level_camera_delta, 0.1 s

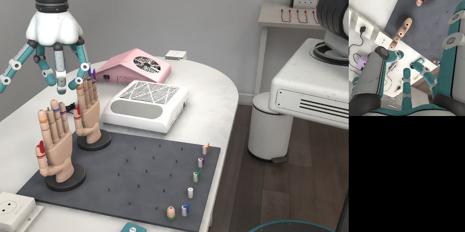R -240 310 682, -6 100 -4, 84 3 -54, 33, tips 0 -25 146, 110 -36 132, 14 19 146, -15 20 147, -112 -36 129. Camera 598, 0 50 87, 100 1 0

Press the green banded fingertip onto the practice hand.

R536506485499518496501t500500500i503499497m500500500r500500500l500500500
